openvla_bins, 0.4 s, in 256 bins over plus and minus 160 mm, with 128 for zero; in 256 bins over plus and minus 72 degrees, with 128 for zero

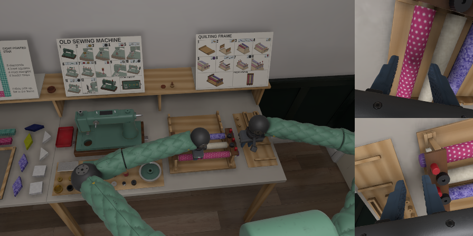R 344 134 1447, -7 50 86, -99 5 -11, 26. L 87 177 1449, -6 44 89, -10 -89 43, 46. Base. Camera 1391, 4 -62 -78

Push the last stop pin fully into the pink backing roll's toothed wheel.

152 126 115 128 128 128 59 88 136 81 128 128 128 107 128 128 128
